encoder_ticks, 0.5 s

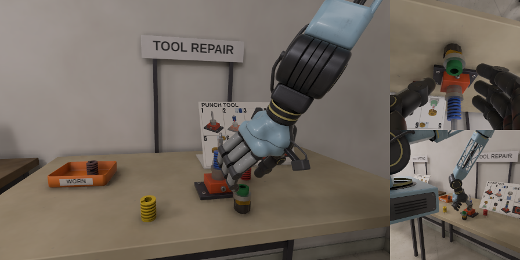R joints 7 60 40 131 -147 41 37, 576 297 932, 45 26 -85, -46 89 3, 63, tips 0 -44 176, 30 42 178, 0 42 178, -30 42 178. Torso joints 689. Camera 90 371 1124, 98 11 -18, 11 -99 1
2129,2726,2504,3538,381,2518,2471,63,0,-44,176,30,42,178,0,42,178,-30,42,178,689

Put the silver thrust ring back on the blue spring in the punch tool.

2122,2766,2491,3510,363,2528,2468,64,0,-45,176,30,43,178,0,43,178,-30,42,178,689
